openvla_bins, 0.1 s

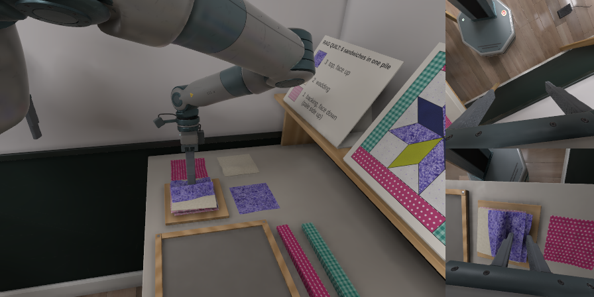R -98 100 920, 2 95 32, -13 -32 94, 32. L -608 -48 863, -1 86 51, -99 -9 13, 128. Base. Camera 598, 1 -86 -51

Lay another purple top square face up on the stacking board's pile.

128 127 128 127 128 128 70 128 128 128 128 128 128 255 128 128 128
